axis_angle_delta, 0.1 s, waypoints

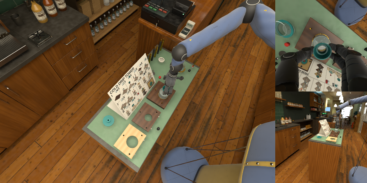R 657 -253 977, -3 2 -100, -50 87 3, 39, tips 0 -30 176, 15 31 178, -15 31 178. Base. Camera 593 352 1910, 21 -43 -88, -82 -56 8

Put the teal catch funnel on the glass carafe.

position: 0.1 0.0 0.2; rotation: -0.72 -0.70 0.06 0.4; gripper: 2.5; thumb: 0.0 0.1 0.0; index: 0.0 0.0 0.0; middle: 0.0 0.0 0.0
base: 0.0 0.1 0.0
